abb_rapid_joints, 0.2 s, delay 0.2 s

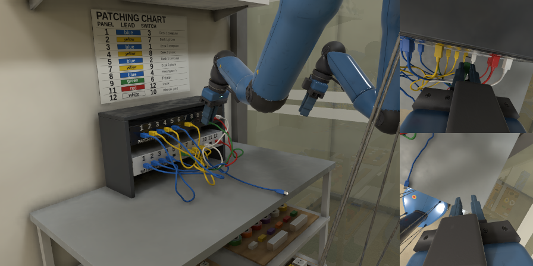R joints 33 -7 136 17 -111 -61, 386 -341 220, 39 8 -92, 57 -81 17, 24. L joints -33 34 75 -12 -89 31, 627 -80 204, 39 0 -92, 1 -100 0, 14. Torso joints 755. Base. Camera -139 761 437, 67 -70 -24, -73 -69 -4
T_ROB_R: MoveAbsJ [33.0,-7.2,136.0,17.2,-110.8,-61.4], vmax, fine, tool0;
T_ROB_R: g_MoveTo 23.7;
T_ROB_L: MoveAbsJ [-32.8,34.3,74.8,-12.4,-89.4,31.3], vmax, fine, tool0;
T_ROB_L: g_MoveTo 13.7;
Set_torso [754.9];
Set_base [0.0,0.0,0.0];

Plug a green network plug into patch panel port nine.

T_ROB_R: MoveAbsJ [33.1,-7.2,136.1,17.2,-110.8,-61.4], vmax, fine, tool0;
T_ROB_L: MoveAbsJ [-31.8,37.2,70.7,-11.4,-89.2,30.0], vmax, fine, tool0;
T_ROB_L: g_MoveTo 0.0;
